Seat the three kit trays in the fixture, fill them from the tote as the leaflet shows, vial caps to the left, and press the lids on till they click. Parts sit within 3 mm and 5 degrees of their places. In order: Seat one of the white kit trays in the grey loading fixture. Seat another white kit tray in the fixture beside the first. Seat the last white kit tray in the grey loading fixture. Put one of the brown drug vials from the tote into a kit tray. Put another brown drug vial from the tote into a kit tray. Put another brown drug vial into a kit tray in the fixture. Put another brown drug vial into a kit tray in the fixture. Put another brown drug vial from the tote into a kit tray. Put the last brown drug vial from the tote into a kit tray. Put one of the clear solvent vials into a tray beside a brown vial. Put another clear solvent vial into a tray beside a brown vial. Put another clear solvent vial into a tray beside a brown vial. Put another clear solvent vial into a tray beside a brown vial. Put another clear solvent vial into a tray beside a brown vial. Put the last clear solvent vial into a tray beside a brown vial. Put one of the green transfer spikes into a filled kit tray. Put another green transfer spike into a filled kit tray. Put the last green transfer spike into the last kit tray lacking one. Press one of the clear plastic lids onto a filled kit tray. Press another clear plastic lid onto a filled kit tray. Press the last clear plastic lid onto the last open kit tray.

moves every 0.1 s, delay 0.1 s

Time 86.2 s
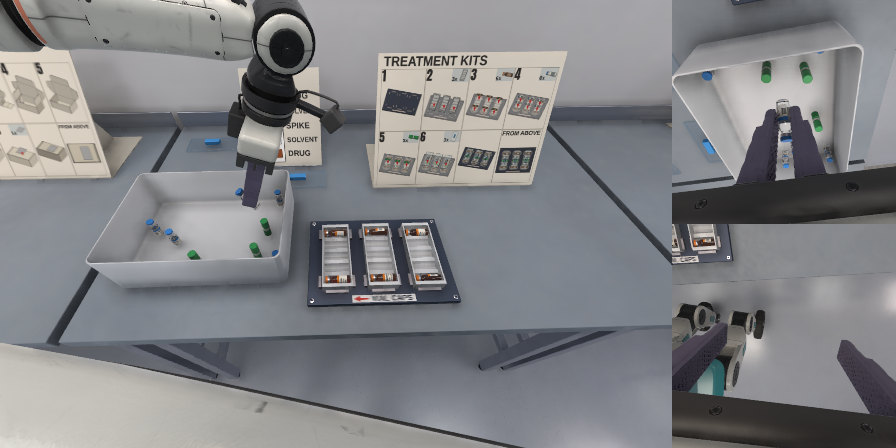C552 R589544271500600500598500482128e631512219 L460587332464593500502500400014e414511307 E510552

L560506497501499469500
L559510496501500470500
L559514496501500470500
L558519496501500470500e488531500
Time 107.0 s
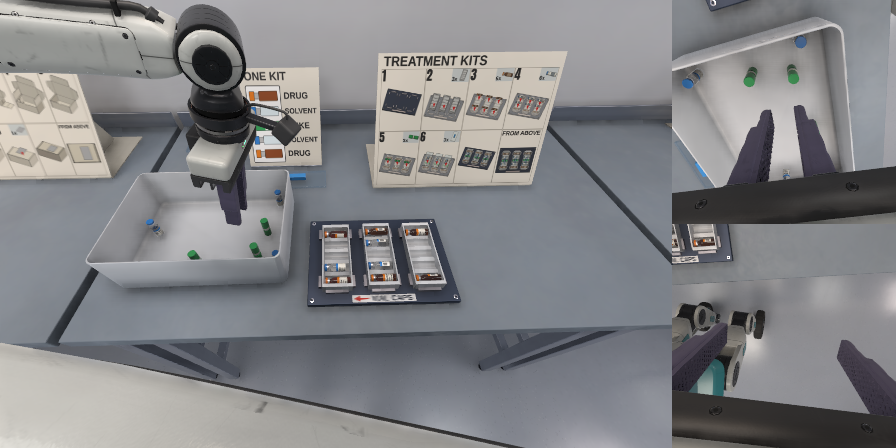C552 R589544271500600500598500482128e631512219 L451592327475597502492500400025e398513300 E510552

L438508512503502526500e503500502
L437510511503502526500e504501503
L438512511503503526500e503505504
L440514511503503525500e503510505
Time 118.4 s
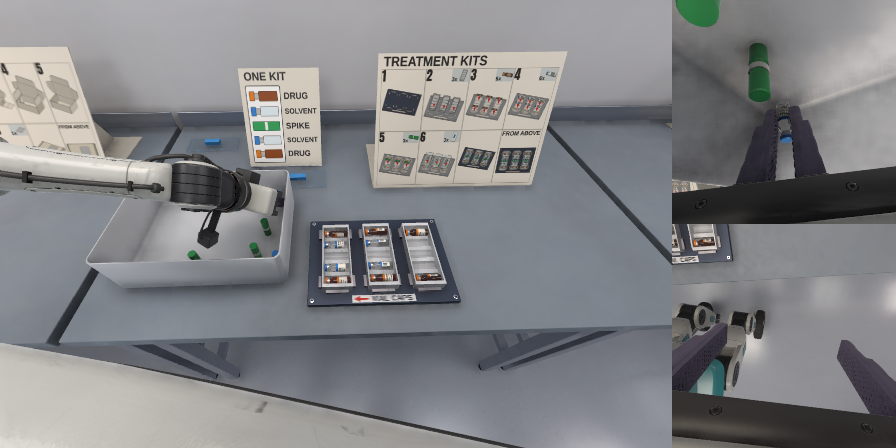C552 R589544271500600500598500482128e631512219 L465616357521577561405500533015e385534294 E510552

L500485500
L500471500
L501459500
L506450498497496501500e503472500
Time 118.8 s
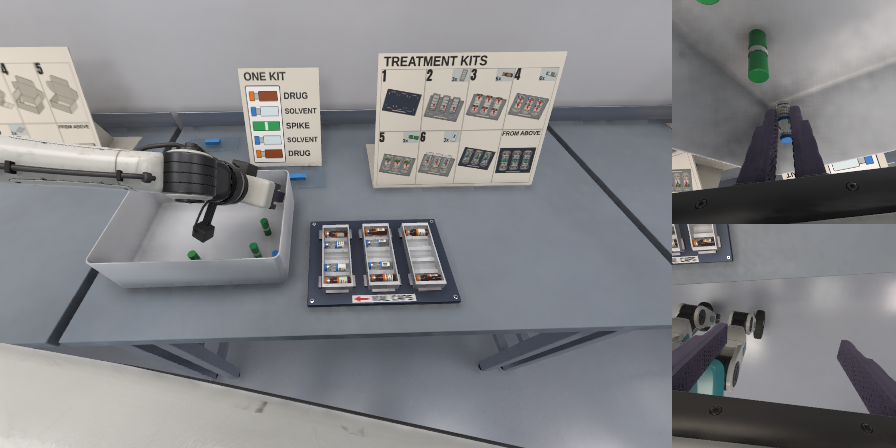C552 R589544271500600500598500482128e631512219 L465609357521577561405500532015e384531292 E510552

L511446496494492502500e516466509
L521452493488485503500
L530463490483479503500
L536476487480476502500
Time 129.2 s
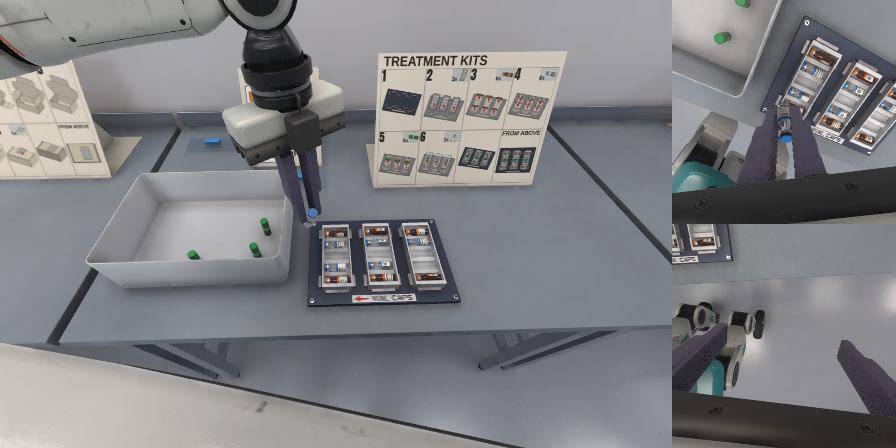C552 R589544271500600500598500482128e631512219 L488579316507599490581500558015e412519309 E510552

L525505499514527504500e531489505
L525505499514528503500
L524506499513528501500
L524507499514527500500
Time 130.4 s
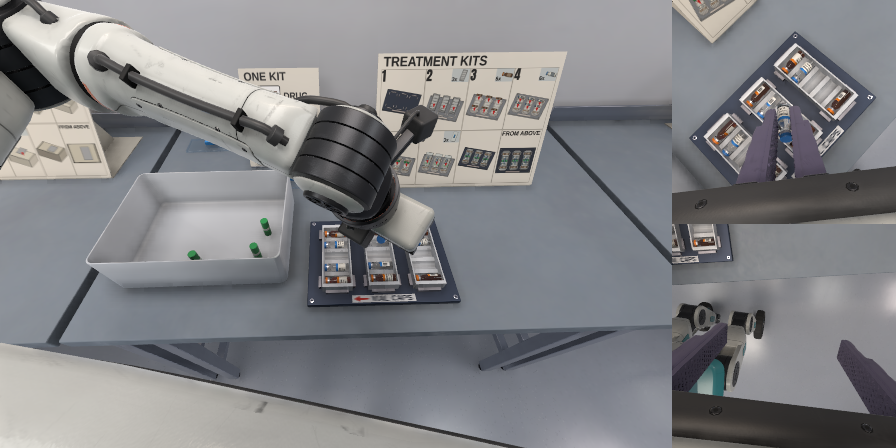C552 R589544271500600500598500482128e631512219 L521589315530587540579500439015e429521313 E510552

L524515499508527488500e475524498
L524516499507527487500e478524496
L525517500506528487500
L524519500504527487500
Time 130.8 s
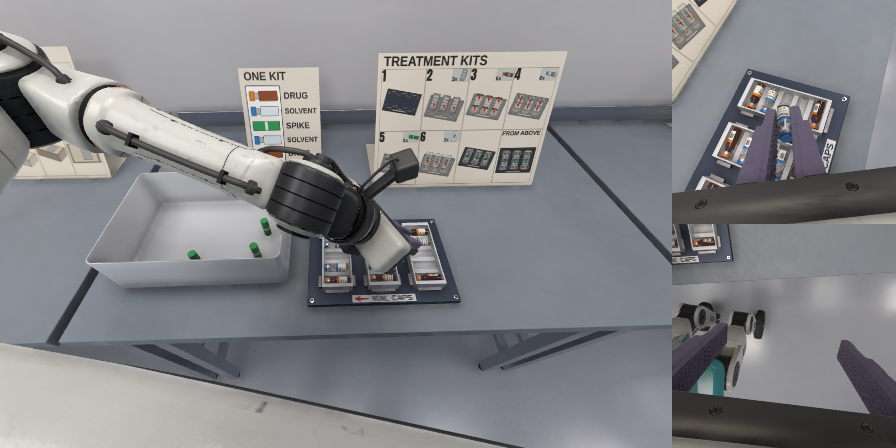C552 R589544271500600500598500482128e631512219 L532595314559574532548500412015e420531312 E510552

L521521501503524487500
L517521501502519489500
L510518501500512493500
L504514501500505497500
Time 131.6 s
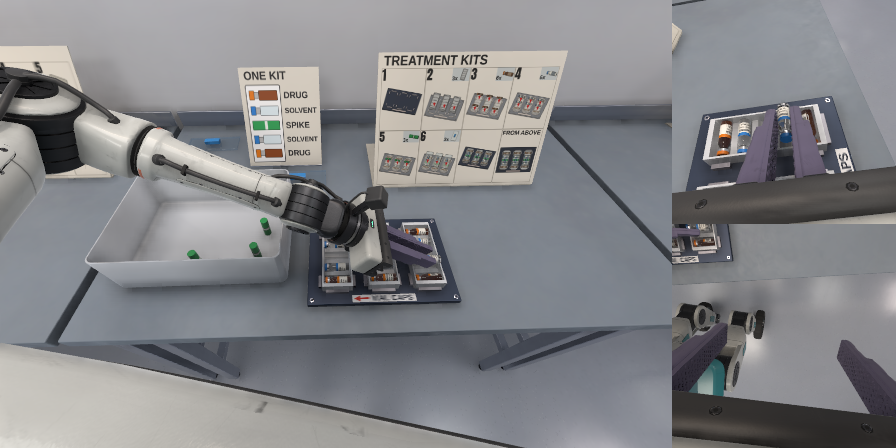C552 R589544271500600500598500482128e631512219 L544609314583555502502500400015e420537313 E510552

L501504500
L501509500
L501509501499500499500
L500505501499500499515
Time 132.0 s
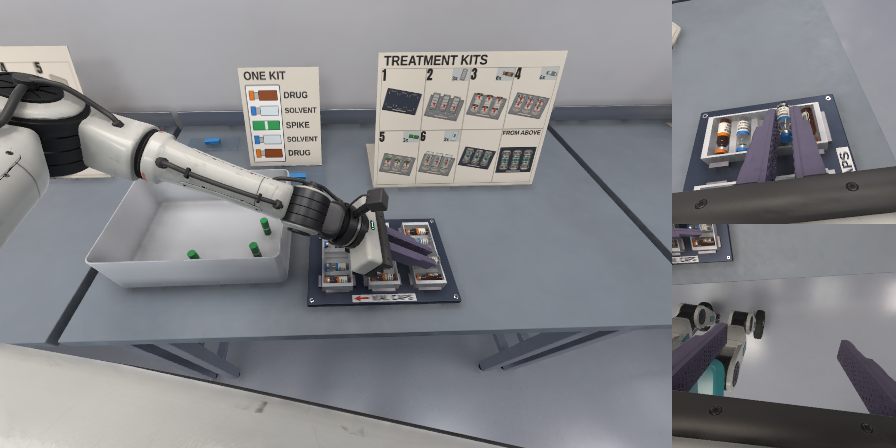C552 R589544271500600500598500482128e631512219 L544610314583556502503500400015e421539313 E510552

L500502500500500500503
hold
hold
L499501500500500500495
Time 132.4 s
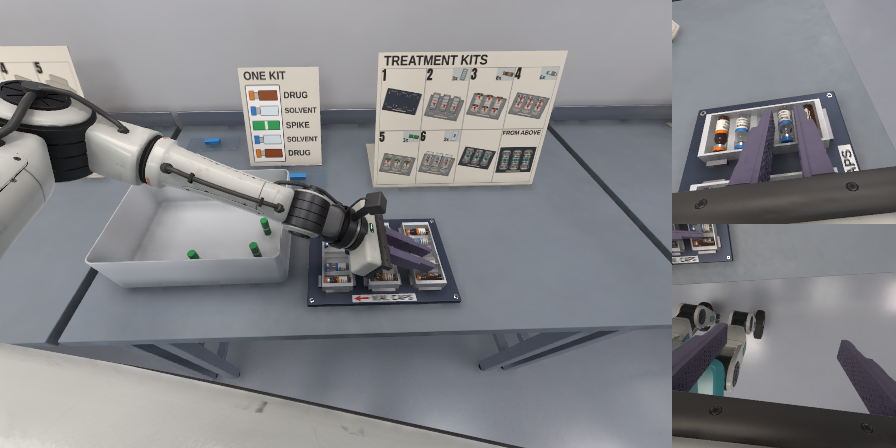C552 R589544271500600500598500482128e631512219 L544612314583555502502500400018e421540312 E510552

hold
L500500500
hold
hold
hold
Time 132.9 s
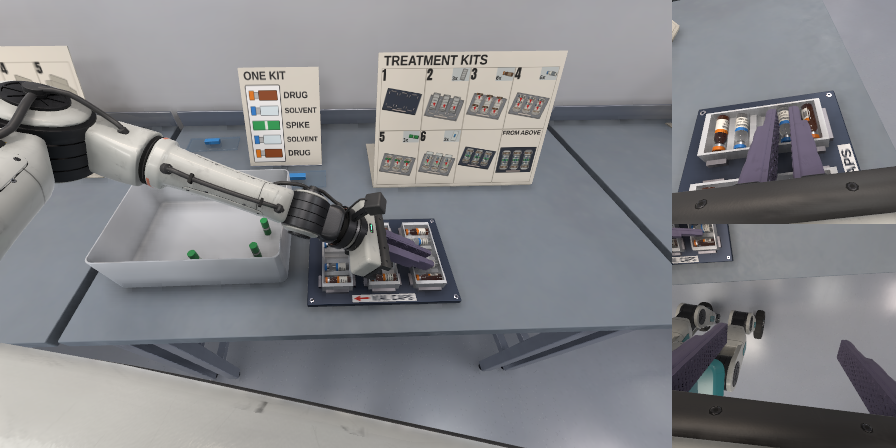C552 R589544271500600500598500482128e631512219 L544612314583555502502500400013e421541312 E510552

L500494500
L498487500500500501500
L488480500500498506500
L477475501499496511500
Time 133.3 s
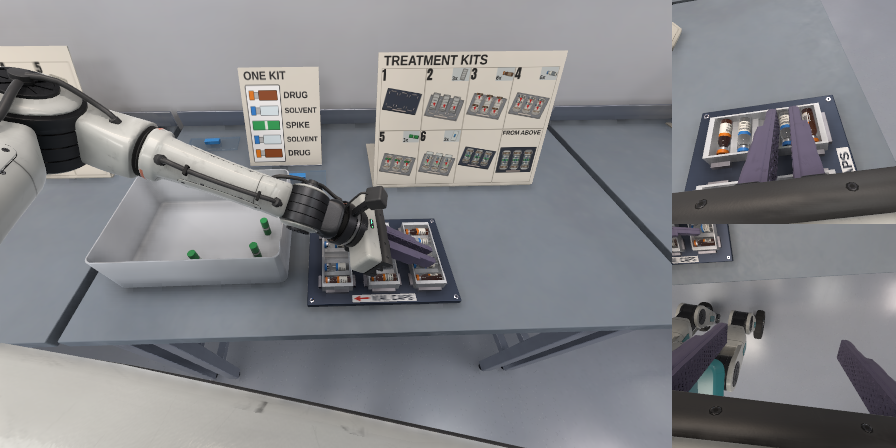C552 R589544271500600500598500482128e631512219 L543608314582557502503500400013e421537313 E510552

L465476501498494518500e505422490
L455480502498492523500e505422482
L448483503497491526500e496443480
L443486501495491528512e491463481
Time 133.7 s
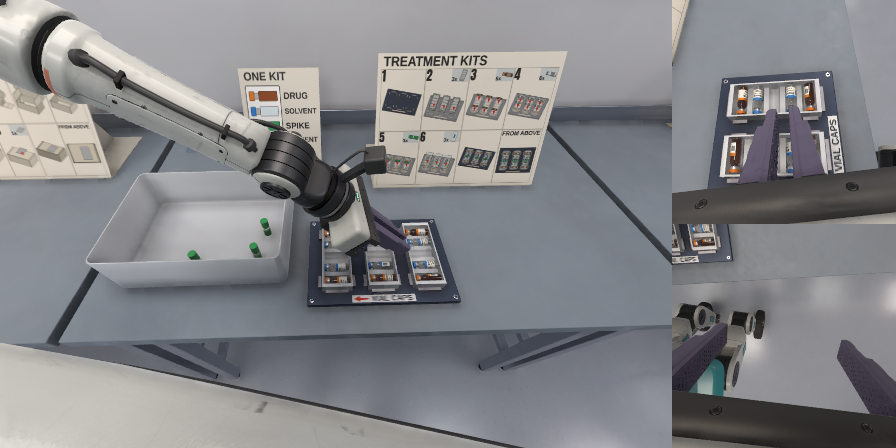C552 R589544271500600500598500482128e631512219 L526599316563577509514500401013e420510308 E510552

L441489499494491528500e494472484
L442491499493491529500e500476487
L441492500492490529500e506482491
L441493500490490529500e509487495
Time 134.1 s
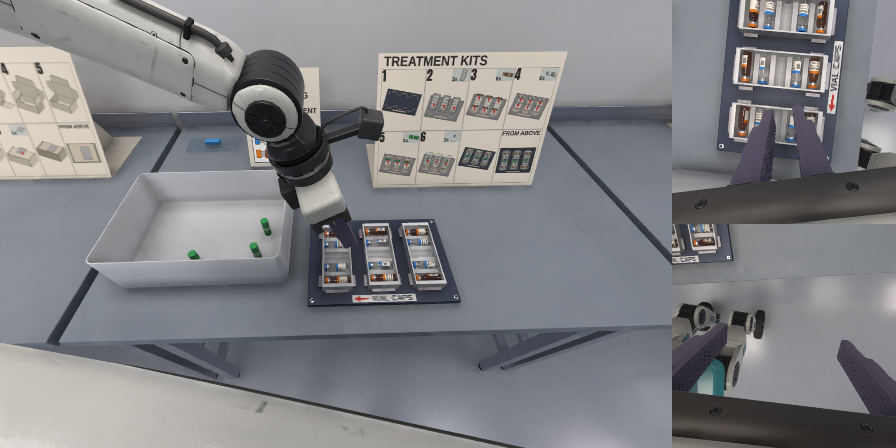C552 R589544271500600500598500482128e631512219 L501594316525596508528500404025e417496301 E510552

L441495501489490528500e512492499
L441497502489490528500e509504505
L440499502488490527500e507515511
L440500501486490527500e503524515
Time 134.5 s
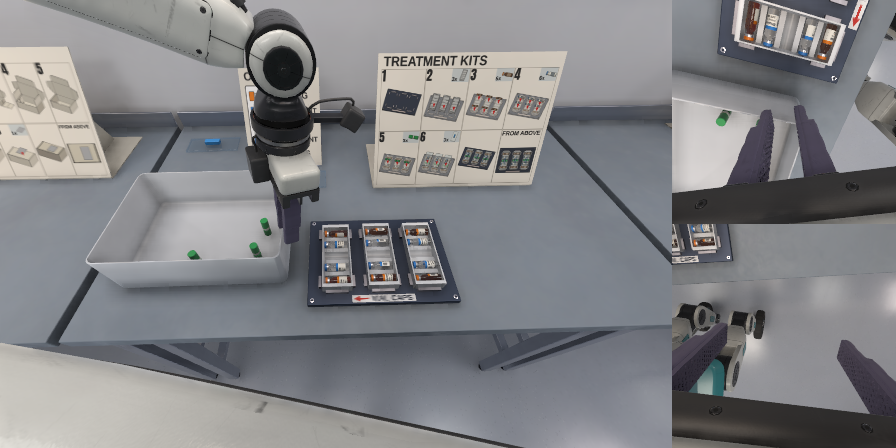C552 R589544271500600500598500482128e631512219 L475592316485599493543500410025e420493300 E510552

L440502501485490527500e503530517
L441506502485490526500e507527515
L441510502484490525500e511524513
L443514501484491524500
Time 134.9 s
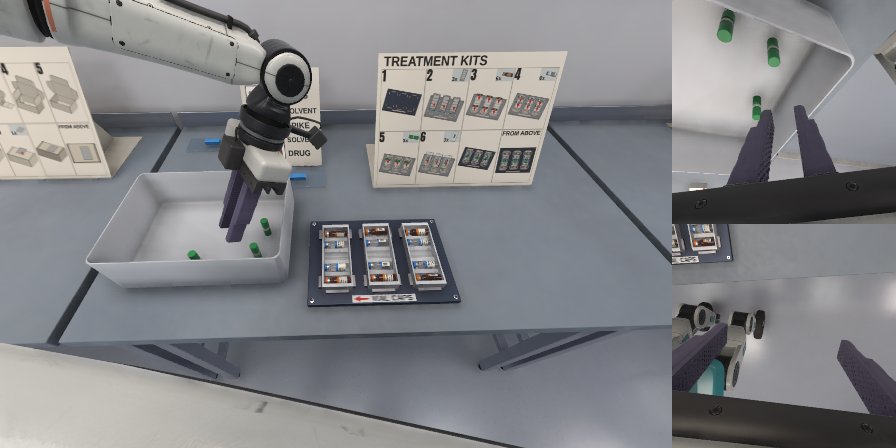C552 R589544271500600500598500482128e631512219 L449593317453582467556499417025e421504306 E510552

L452519501486493520500
L464523501489495515500
L478522501494497509500
L490517500498499504500
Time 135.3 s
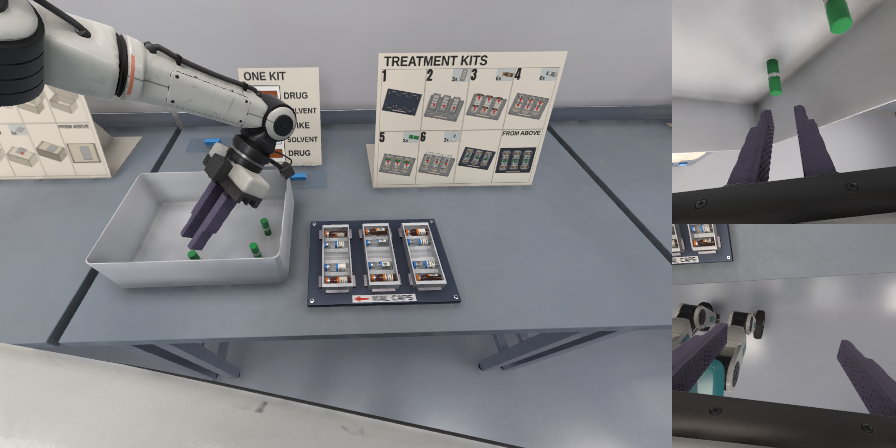C552 R589544271500600500598500482128e631512219 L431602317439559447565499424025e425518312 E510552

L497509500
L499503500500500500500
hold
hold
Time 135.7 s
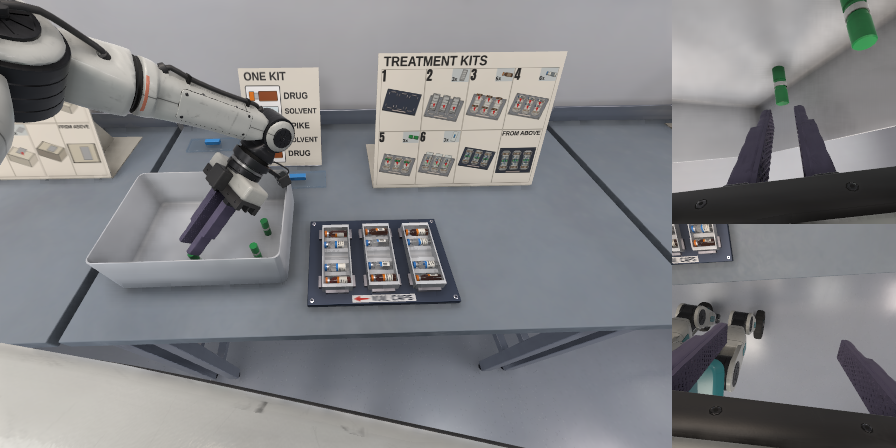C552 R589544271500600500598500482128e631512219 L429605318438557446566500425025e426522313 E510552

L500505500
L500511501
L500518501
L500521501
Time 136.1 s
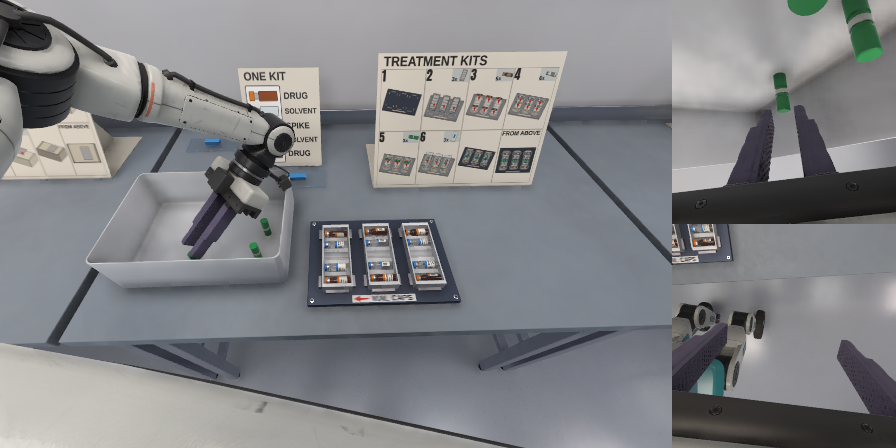C552 R589544271500600500598500482128e631512219 L429608318438557446566500425025e427524313 E510552

L500519500
L500513500500500500484e499514501
L500507500
L500502499
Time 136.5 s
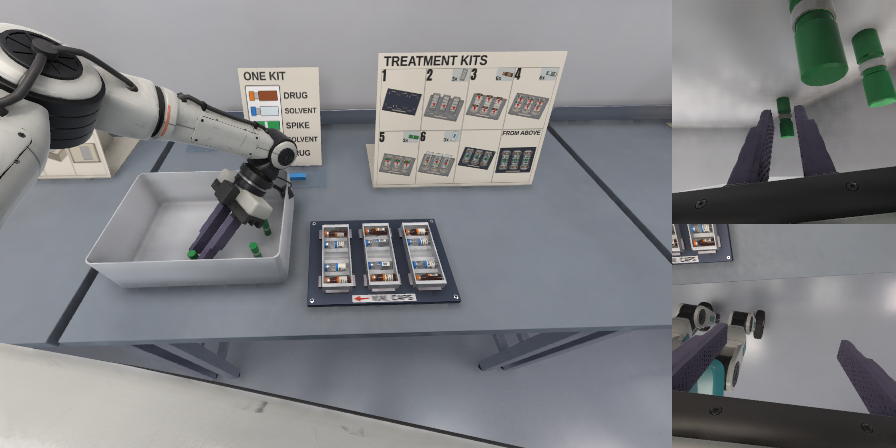C552 R589544271500600500598500482128e631512219 L429615318438557446566500425025e428530314 E510552

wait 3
L500500500500500500494
hold
hold
L501494500501501500500
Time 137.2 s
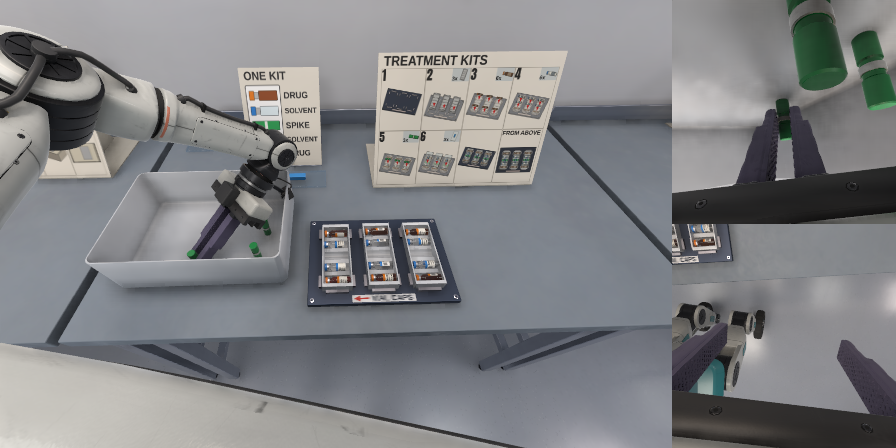C552 R589544271500600500598500482128e631512219 L429615318438557446566500425014e427531314 E510552

L504486500502502498500
L514476501505504493500
L525469501509506488500
L536465501513509483500e482457487
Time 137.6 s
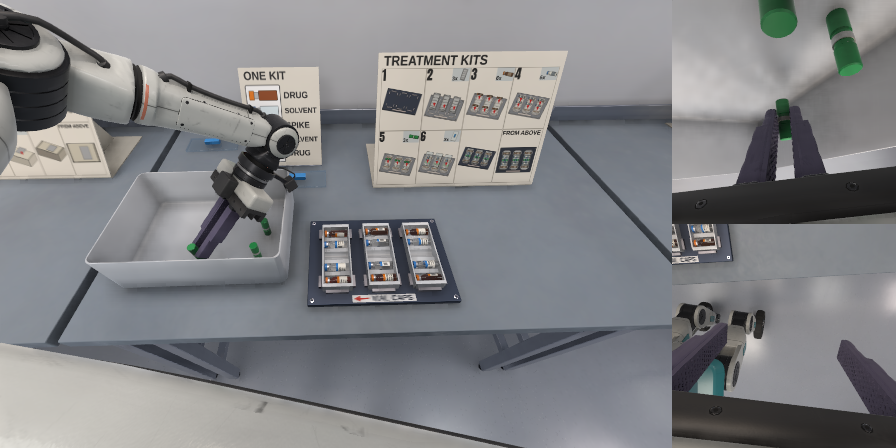C552 R589544271500600500598500482128e631512219 L434608318440565453562500421014e425524313 E510552

L544464501515512478500e480458484
L547467501514513475500e477466482
L548472501513513474500e476476482
L549477502512513473500e475486484
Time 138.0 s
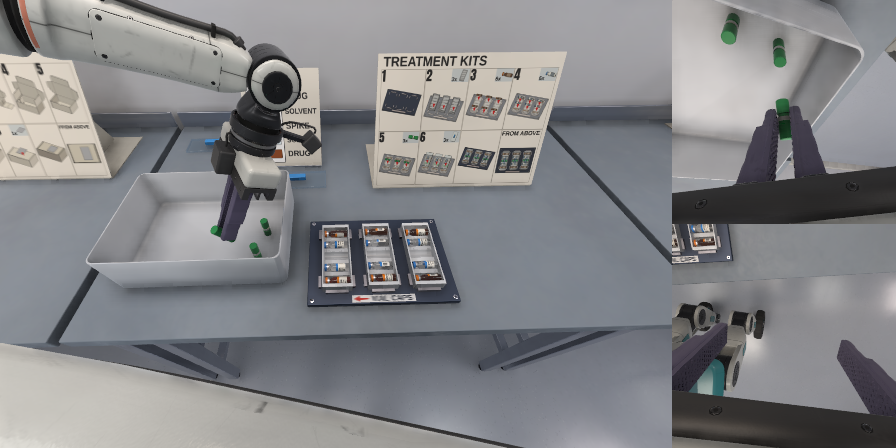C552 R589544271500600500598500482128e631512219 L453593318460590480546501411014e416507306 E510552

L549481502511513472500e474494486
L549486502509513471500e472503488
L548492502508513471500e474511491
L548500502506514471500e477520495
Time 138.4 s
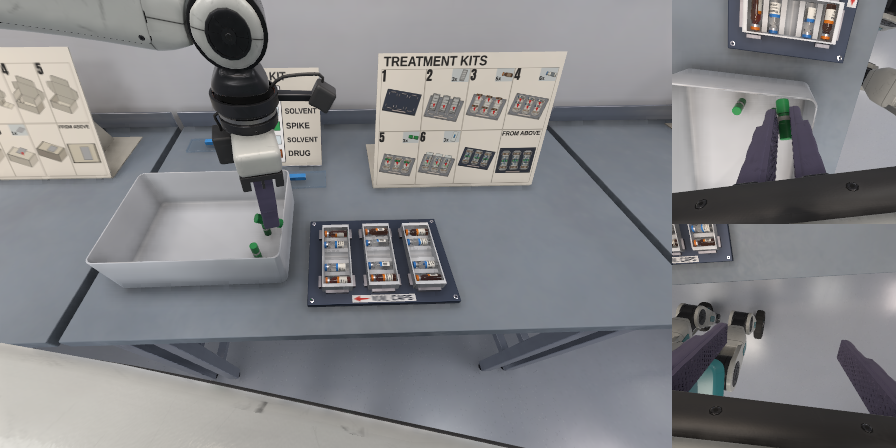C552 R589544271500600500598500482128e631512219 L474585319499600500527500404014e405503300 E510552

L548509502505514471500e478528498
L545526503504512472500e481535501
L539540502502510475500
L525547501501507483500
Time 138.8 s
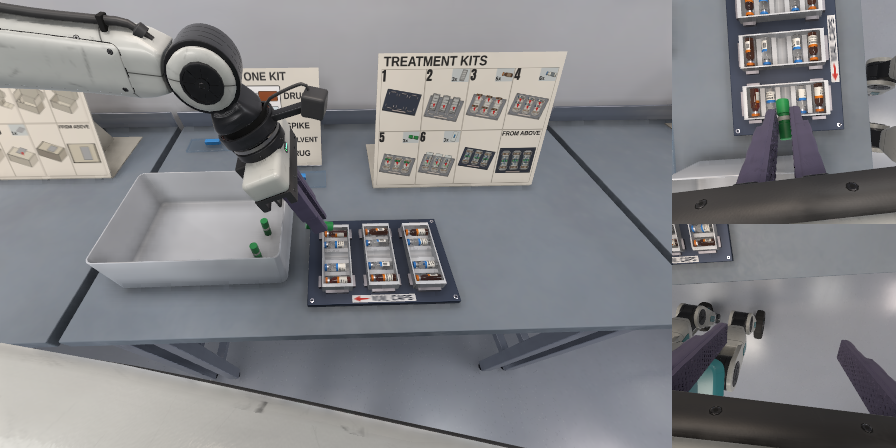C552 R589544271500600500598500482128e631512219 L495592320540592503508500400014e396514299 E510552

L512546501501504491500
L505535500500501496500
L501523500
L499512500
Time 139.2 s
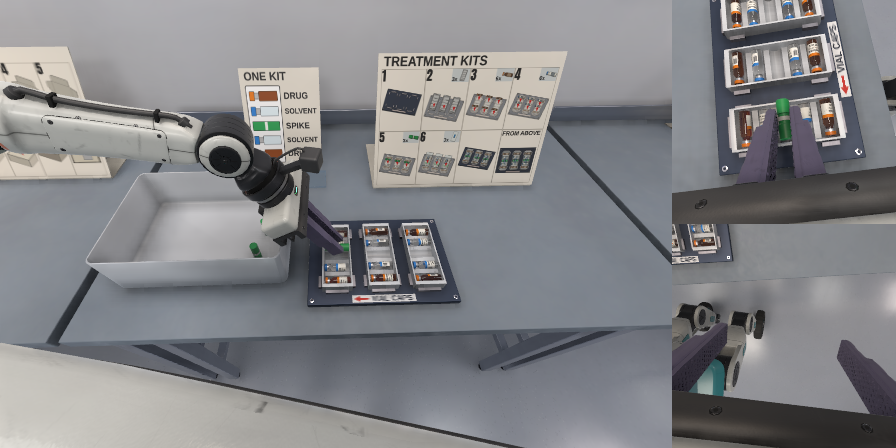C552 R589544271500600500598500482128e631512219 L500607320551586501502500400014e396528301 E510552

hold
hold
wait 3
L500501500
hold
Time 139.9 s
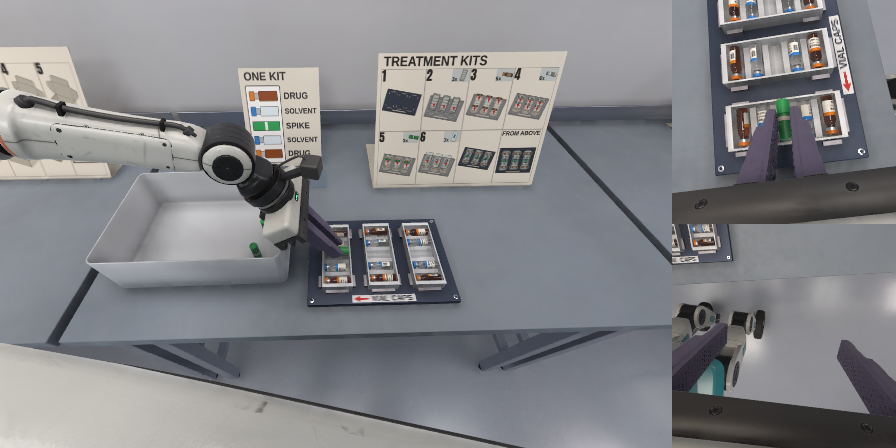C552 R589544271500600500598500482128e631512219 L500610320551586501503500400014e396529302 E510552

hold
hold
L500504500
L500508500500500499500e502500501
L500508500e502500501
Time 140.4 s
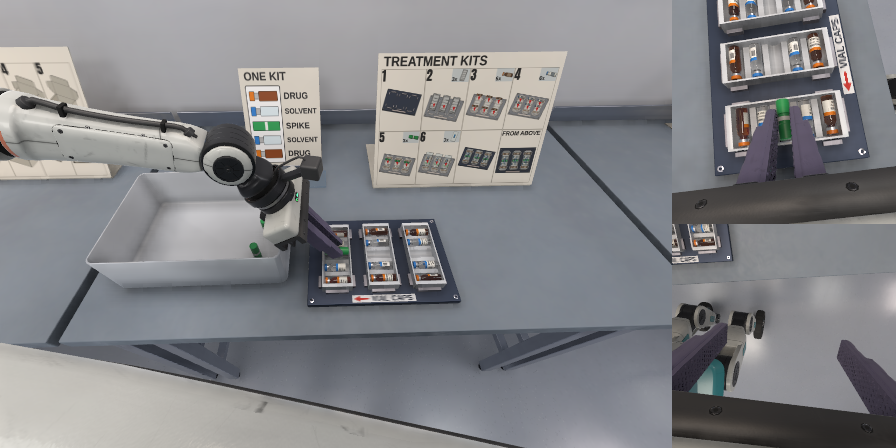C552 R589544271500600500598500482128e631512219 L500611320551586501503500400014e396529302 E510552

L500505501501500500514e499503500
L500503500500500500503e499501500
hold
hold
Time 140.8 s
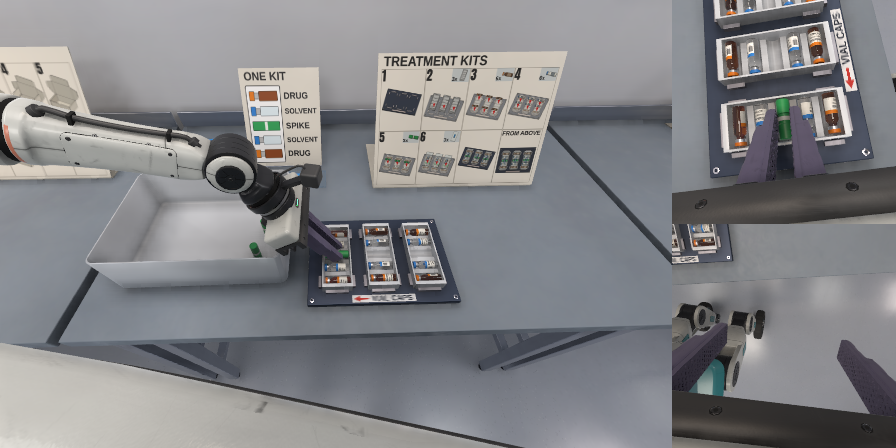C552 R589544271500600500598500482128e631512219 L500614320552585501503500400014e396530302 E510552

L499503499
L499503499500500501485
hold
hold
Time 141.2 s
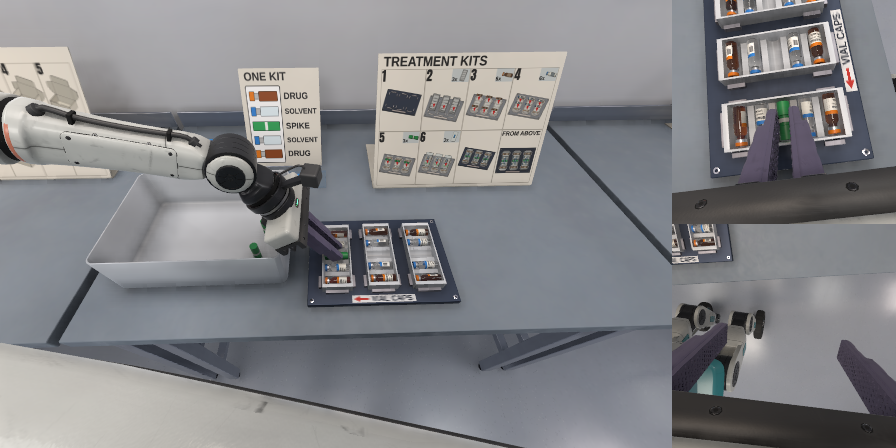C552 R589544271500600500598500482128e631512219 L500614320552585501503500400013e396530302 E510552

hold
L500494500
L499486501500499501500
L493479504499492505500
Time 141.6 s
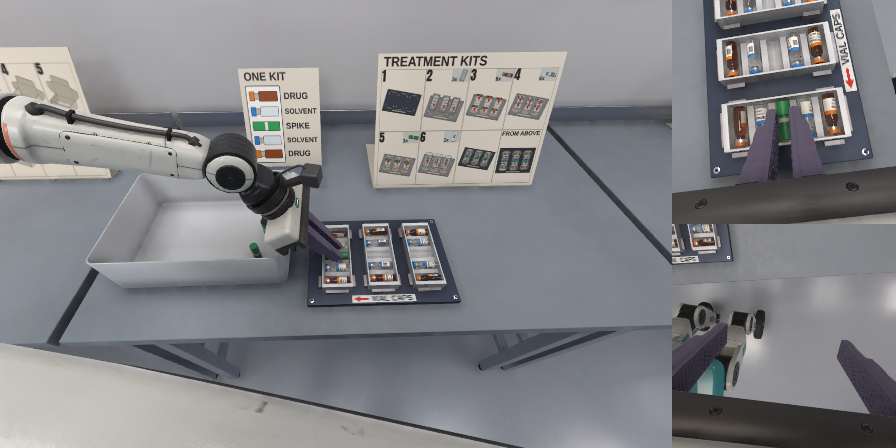C552 R589544271500600500598500482128e631512219 L500613320552586501502500400013e396529302 E510552

L487474506499485511500
L483473508497480515500
L480475510495477517512
L478478511494475518500
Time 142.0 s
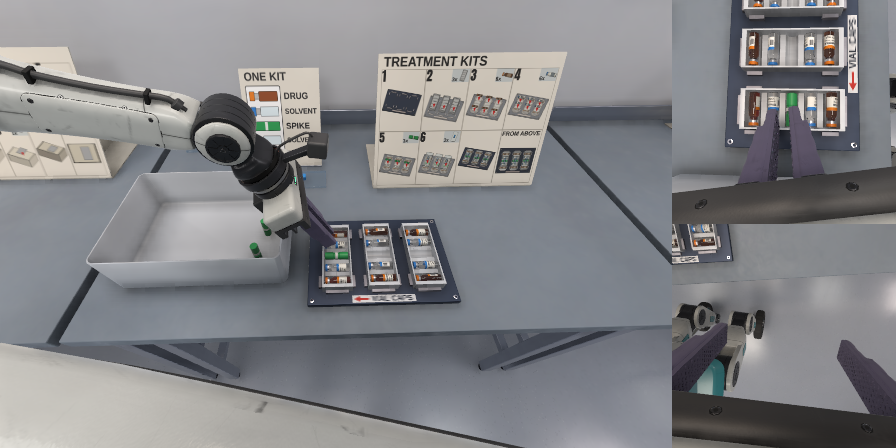C552 R589544271500600500598500482128e631512219 L495602322538592509522500403013e398520302 E510552

L478480511492475518500e524471504
L478482510490475517500
L478484510489475516500
L478487511488475514500
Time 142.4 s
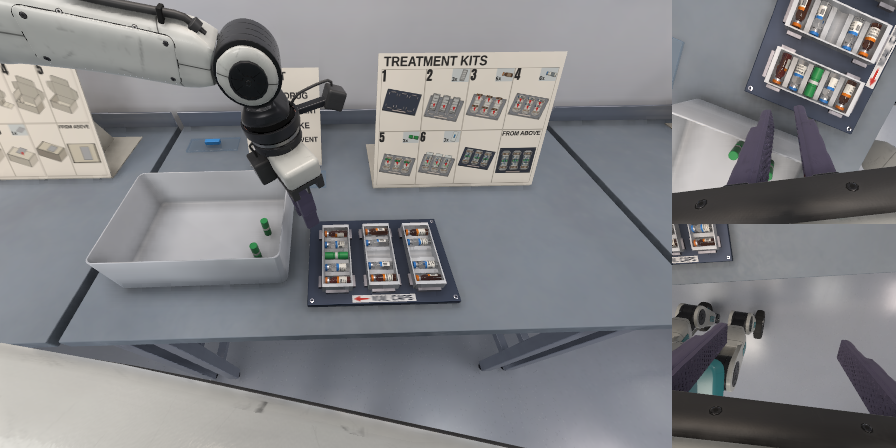C552 R589544271500600500598500482128e631512219 L486594327513599508553500415025e408508304 E510552

L478489511486475513500
L478492510485475512500
L478494510484475510500
L477498511484476508500e514510508
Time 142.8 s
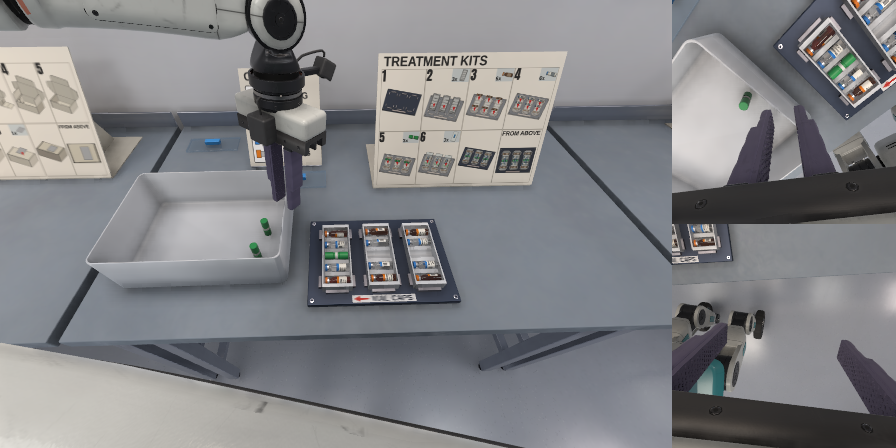C552 R589544271500600500598500482128e631512219 L475588332491598485584499446025e416507306 E510552

L478504511483476507500e514516509
L478512511482475506500e514525511
L479522511483476504500e512532511
L484532508487482502500e509533508
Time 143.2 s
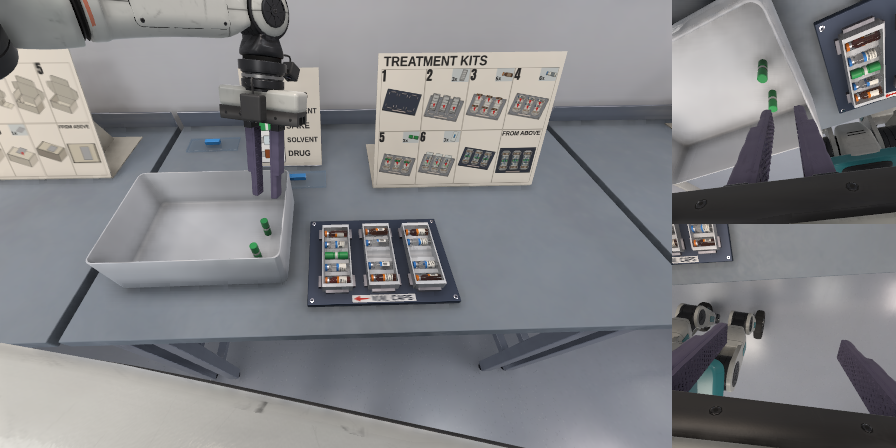C552 R589544271500600500598500482128e631512219 L466589336492589456598500481025e422515311 E510552

L489536505492489501500
L495529503497495500500
L498518502500498500500
L499508501
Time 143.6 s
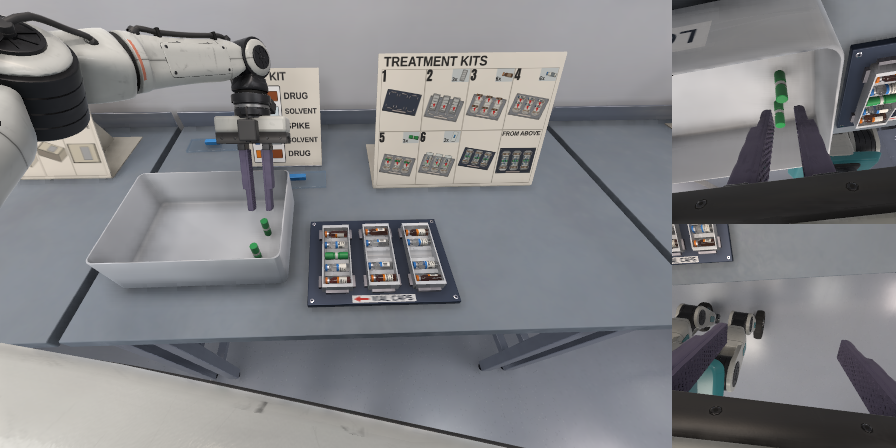C552 R589544271500600500598500482128e631512219 L461603339501582442600500501025e426528313 E510552

L500503500
hold
hold
L500505501
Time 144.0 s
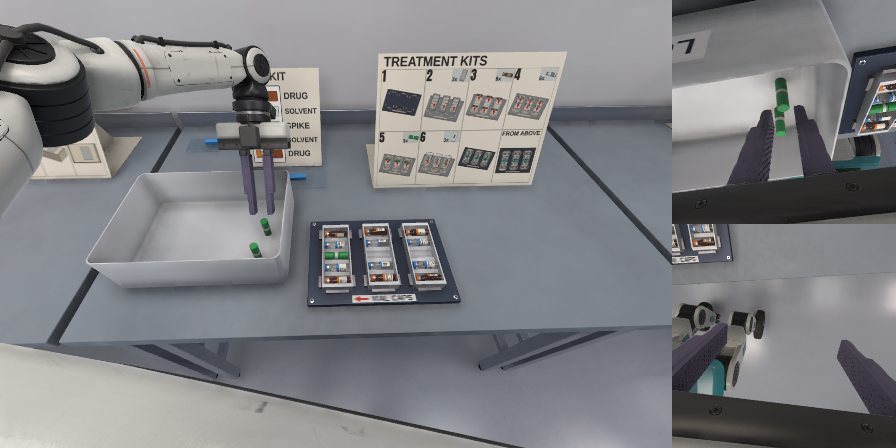C552 R589544271500600500598500482128e631512219 L461605339501582443600500501025e426529314 E510552

L499510500
L499517500
L499521500
L500519500
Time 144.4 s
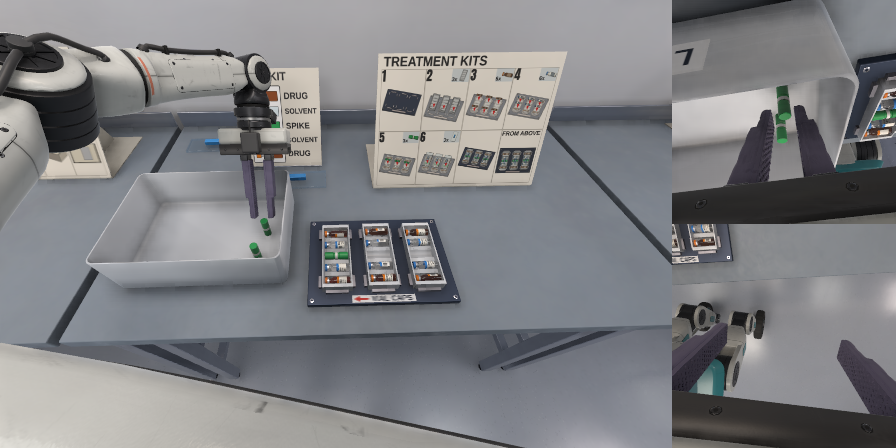C552 R589544271500600500598500482128e631512219 L460610339501582443600500501025e426532314 E510552

L500513500500500500484
L500506500
L501501500
L501500500
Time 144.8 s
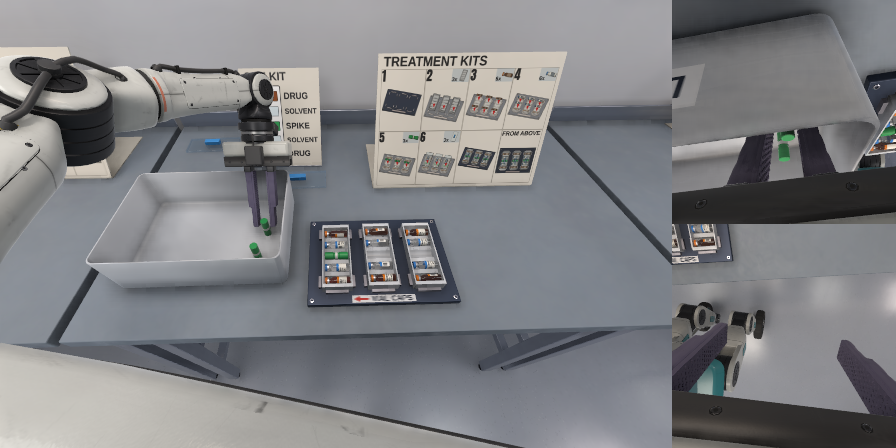C552 R589544271500600500598500482128e631512219 L460616339501582442600500502025e428536314 E510552

hold
hold
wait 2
L500494500
L500486500
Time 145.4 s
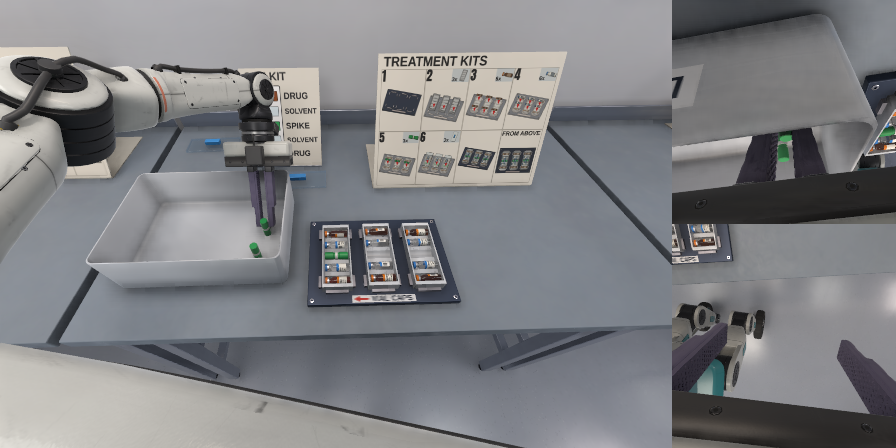C552 R589544271500600500598500482128e631512219 L460615339501582443600500501015e428536314 E510552

L501472500e496482499
L503461500501501500500e495473497
L509453498505505500500e494465496
L517450496509510500500e494460492
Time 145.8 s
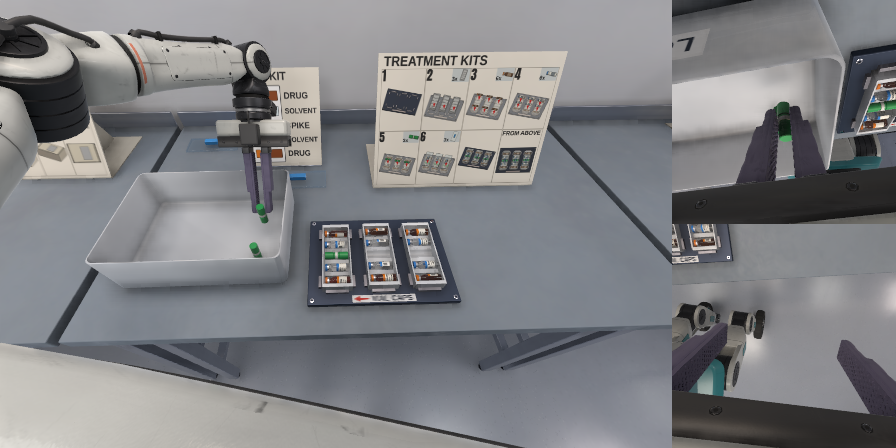C552 R589544271500600500598500482128e631512219 L461602339500583445600500500015e426528313 E510552

L528456493515515499500
L536467492519519497500
L540478492520521495500
L541487492520522493500e501475491
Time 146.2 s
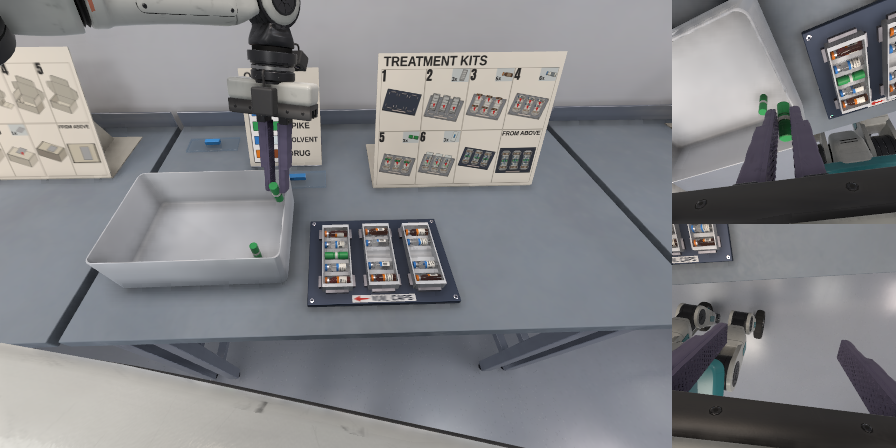C552 R589544271500600500598500482128e631512219 L472586336492593464598500479015e424511310 E510552

L541495491520522491500e499479491
L541499491519522489500
L540503492518521488500
L540506493517521486500
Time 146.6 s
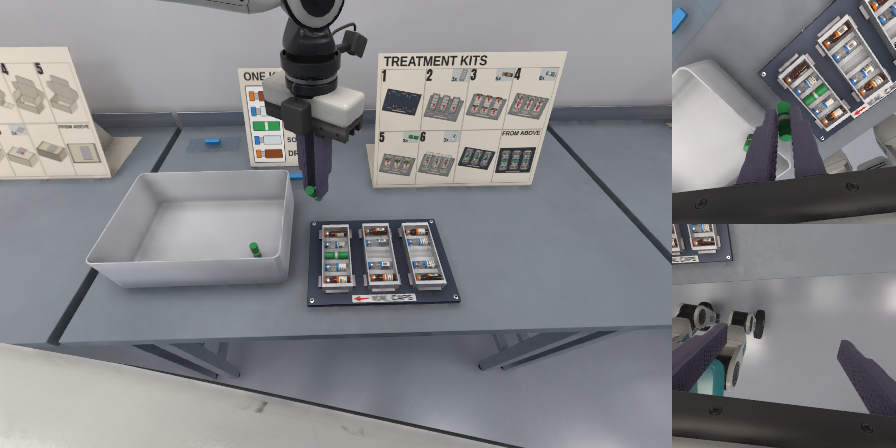C552 R589544271500600500598500482128e631512219 L493582332499600500583500444015e424502306 E510552

L541509492516522484500e492501499
L541511491515522483500
L540513492514522482500
L541516492512522481500
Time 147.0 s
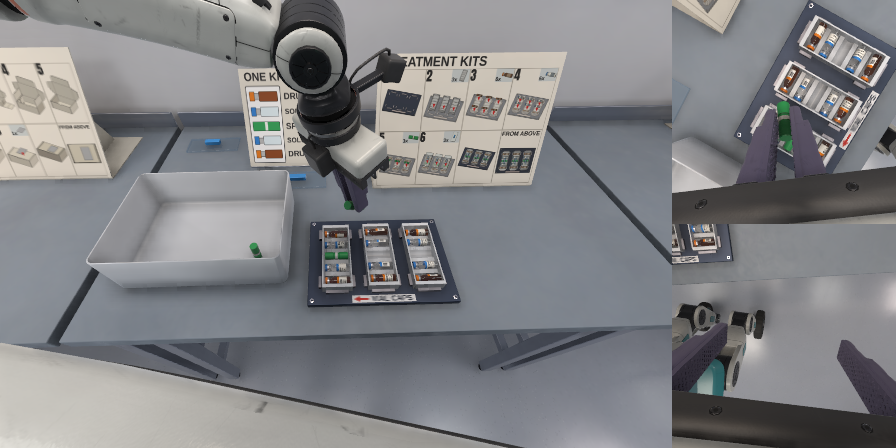C552 R589544271500600500598500482128e631512219 L511587328526594520560500420015e421502306 E510552

L541519492510522480500
L541520492509522479500e492534509
L540523492507522478500e496541509
L538526493505521479500e500545509
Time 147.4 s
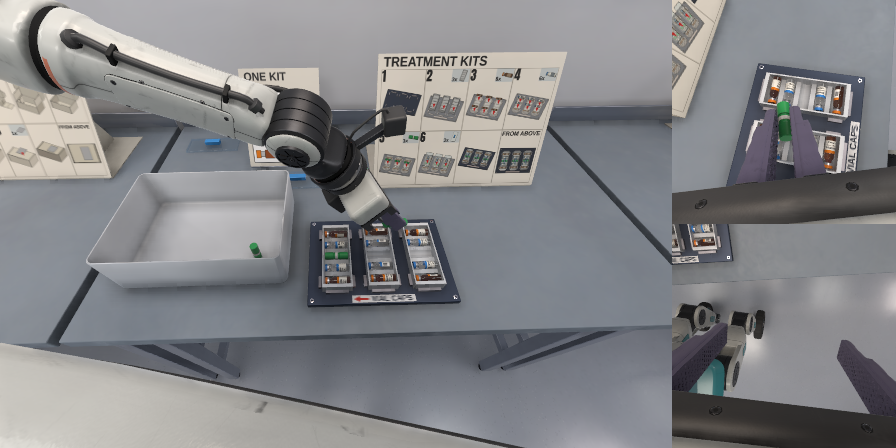C552 R589544271500600500598500482128e631512219 L527593324556581520533500406015e418514309 E510552

L533529495503518481500e508538508
L527530495502515484500e521520507
L516524499502509490500e522508505
L506517503501503496500e513503502
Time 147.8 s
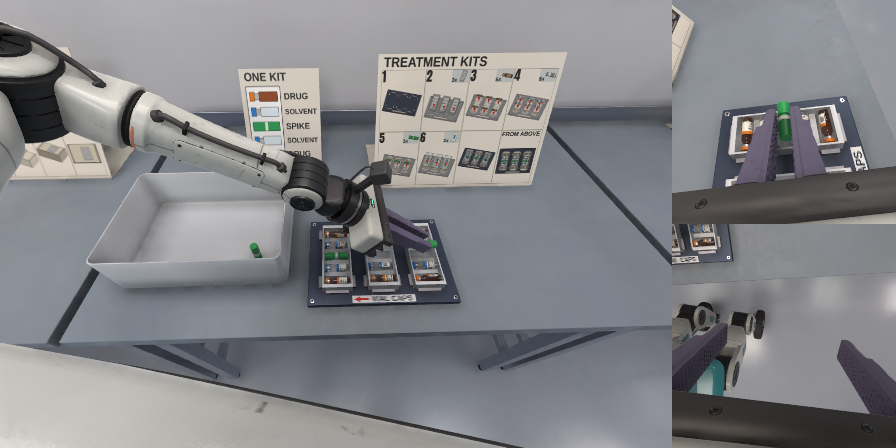C552 R589545271500600500598500482128e631512219 L543606320581559502503500400015e423528313 E510552

L500510503e505502500
Le502502500
hold
hold
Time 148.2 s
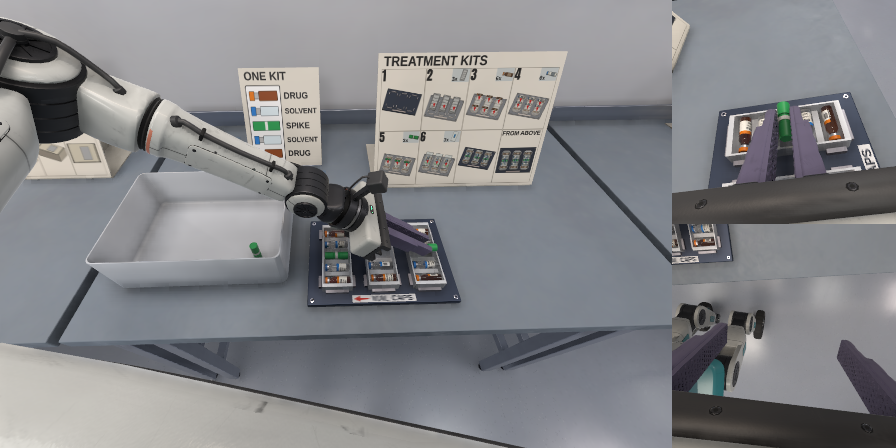C552 R589544271500600500598500482128e631512219 L544609321582557502502500400015e426528313 E510552

hold
hold
L500504500500500499500
L500508500
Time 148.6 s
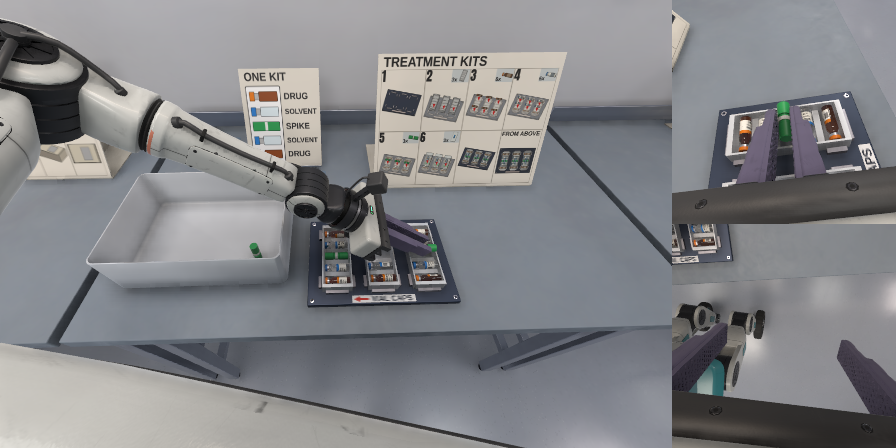C552 R589545271500600500598500482128e631512219 L544610321582557502502500400015e426529314 E510552

L500508501500500499500
L500505501500500499515
L500502500500500500503
hold
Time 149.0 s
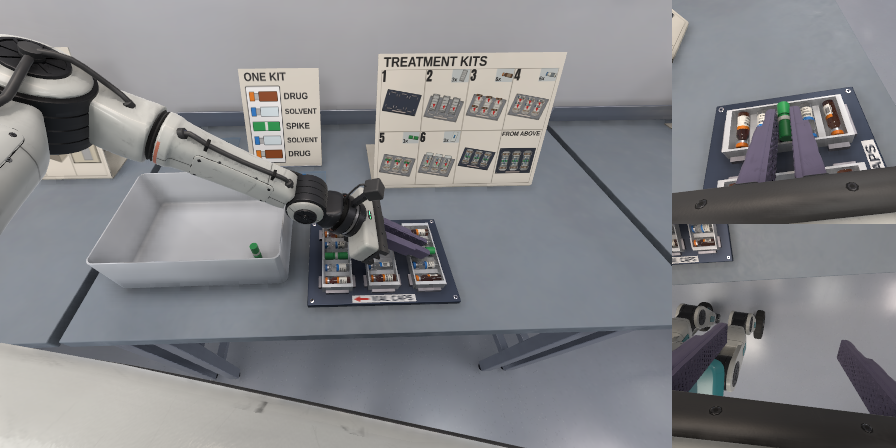C552 R589545271500600500598500482128e631512219 L544613321583556502502500400015e426532314 E510552

hold
L500502500500500500483
hold
hold
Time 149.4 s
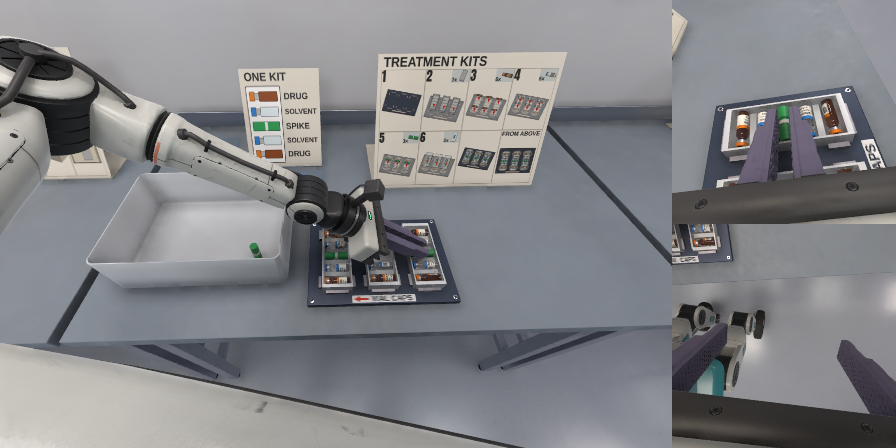C552 R589545271500600500598500482128e631512219 L544613321583556502502500400013e426532314 E510552

L500499500
hold
hold
hold
L500493500
